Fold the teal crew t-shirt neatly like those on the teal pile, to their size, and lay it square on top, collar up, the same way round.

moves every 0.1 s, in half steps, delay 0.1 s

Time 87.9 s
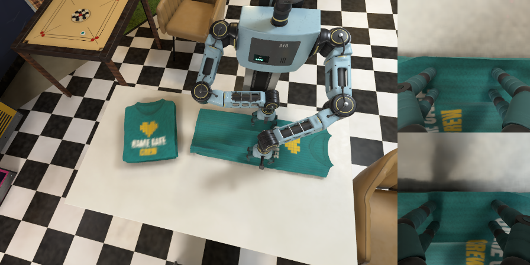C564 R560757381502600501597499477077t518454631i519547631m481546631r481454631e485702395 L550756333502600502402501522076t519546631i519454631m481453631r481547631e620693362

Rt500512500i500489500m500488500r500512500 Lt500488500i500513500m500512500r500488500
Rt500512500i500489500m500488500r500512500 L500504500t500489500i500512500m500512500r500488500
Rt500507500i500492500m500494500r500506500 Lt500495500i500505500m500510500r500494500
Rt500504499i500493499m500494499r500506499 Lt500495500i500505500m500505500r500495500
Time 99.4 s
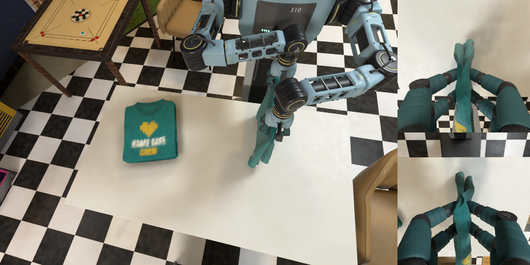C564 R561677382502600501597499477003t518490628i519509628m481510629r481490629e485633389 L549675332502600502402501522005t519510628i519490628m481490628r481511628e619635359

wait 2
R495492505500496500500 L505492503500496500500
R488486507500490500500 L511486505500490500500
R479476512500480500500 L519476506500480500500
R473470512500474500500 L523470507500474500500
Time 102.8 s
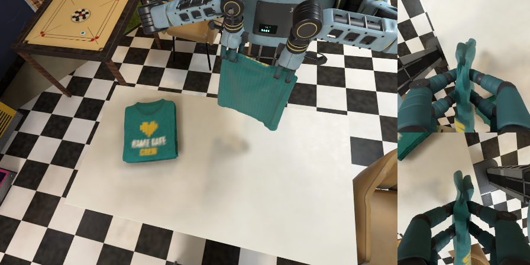C564 R515651399502600505549495587003t519490628i519509628m481510629r481491629e448623423 L559649375500600505452505412004t518510628i519490628m481490628r481510628e632611364

R469490517502466500500e485492538 L493492566502464499500
R470490516502466500500 L493492566502464499500
R472490514502464500500 L492492568502464499500
R473490512502464500500 L490492568504466501500
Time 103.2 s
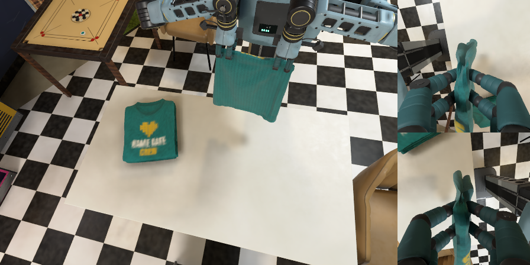C564 R510649401501600506532494594003t519490628i519509628m481510629r481491629e445623428 L557648385500600506469506405004t518510628i519490628m481490628r481510628e630608365

R475490511502464500500 L488492569504466501500
R475492511502466500500 L488494571504466501500
R477494511502468500500 L488494569502468499500
R479496510502472500500 L489494563502470499500
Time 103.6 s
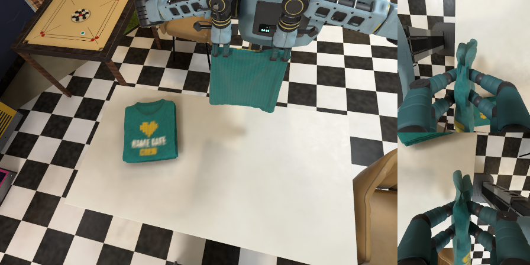C564 R505648402500600508515493599003t519490628i519509628m481510629r481491629e444624431 L555647395499600507486507401004t518510628i519490628m481490628r481510628e626604367

R486496509502476500500 L492494552502476500500
R492496506502482500500 L495496540502482500500
R497496505 L498498526502488500500
hold
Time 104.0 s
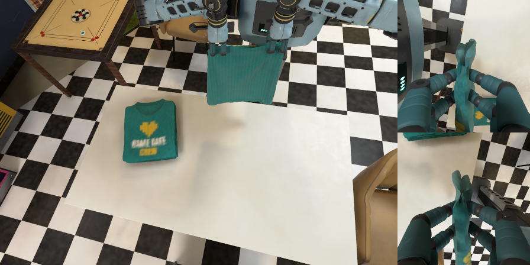C564 R503648403499600508504492600003t519490628i519509628m481510629r481491629e443625433 L553647402498600508497508400004t518510628i519490628m481490628r481510628e623601368

R501498502500496500500 L503498507
hold
hold
hold
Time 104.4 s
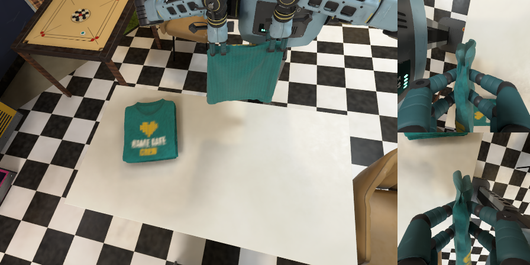C564 R503648403499600508503492600003t519490628i519509628m481510629r481491629e443625433 L553646402498600508498508400004t518510628i519490628m481490628r481510628e623601368

hold
hold
R506498501
L506498501
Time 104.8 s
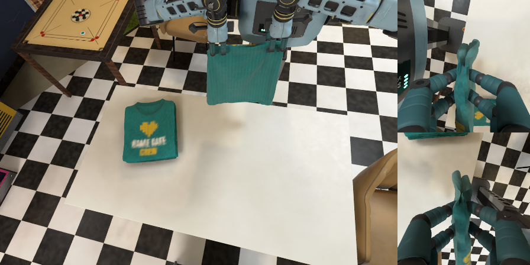C564 R503648403499600508503492600003t519490628i519509628m481510629r481491629e443625433 L553646402498600508498508400004t518510628i519490628m481490628r481510628e623601368

hold
hold
R503498503
hold
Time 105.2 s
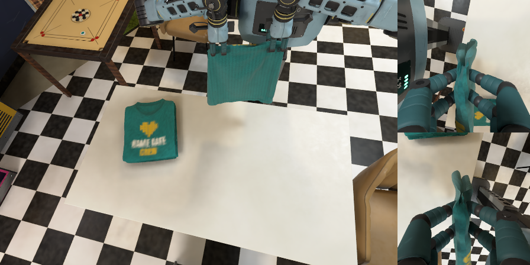C564 R503648403499600508503492600003t519490628i519509628m481510629r481491629e443625433 L554646402498600508498508400004t518510628i519490628m481490628r481510628e623601368

hold
hold
hold
hold
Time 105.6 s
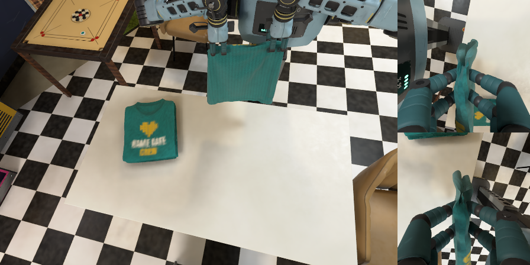C564 R503648403499600508503492600003t519490628i519509628m481510629r481491629e443625433 L553646402498600508498508400004t518510628i519490628m481490628r481510628e623601368

hold
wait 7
B500497500
B500491501
B499484502
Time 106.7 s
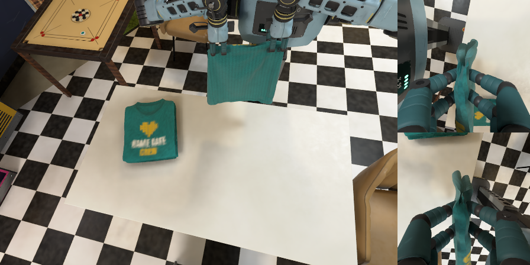C564 R503647403499600508503492600003t519490628i519509628m481510629r481491629e442625433 L553646402498600508498508400004t518510628i519490628m481490628r481510628e622601369

B499477502
B498471503
B498465504
B498459504
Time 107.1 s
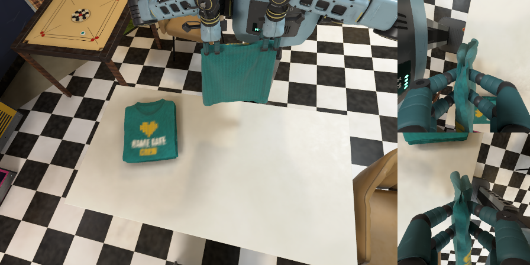C564 R494647405499600509502492600003t519490628i519509628m481510629r481491629e432625435 L544646405498600508499508400004t518510628i519490628m481490628r481510628e612601372

L499500504 B498453504
B498449505
B498445506
B497441506
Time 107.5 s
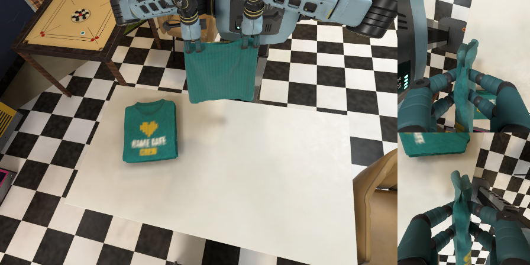C564 R475647409499600508501492600003t519490628i519509628m481510629r481491629e412625438 L526646410498600508500508400004t518510628i519490628m481490628r481510628e593601378

B497438506
B497436506
B497434506
B497433506
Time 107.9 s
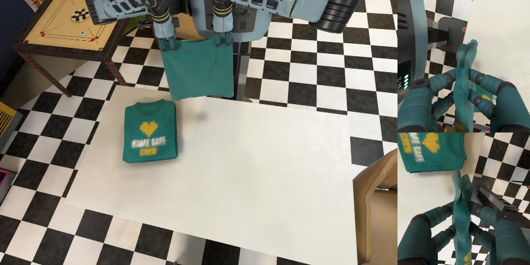C564 R451648414499600508499492600003t519490628i519509628m481510629r481491629e387625442 L502646416498600508502508400004t518510628i519490628m481490628r481510628e569601385

B497433506
B497433506
B497434507
B497436507
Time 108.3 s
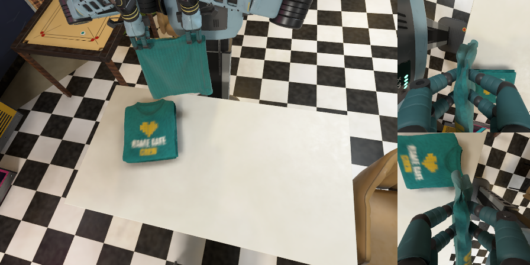C564 R425648419499600508497492600003t519490628i519509628m481510629r481491629e361625446 L476647421498600508504508400004t518510628i519490628m481490628r481510628e544601392

B497439506
B497442505
B498446505
B498451505
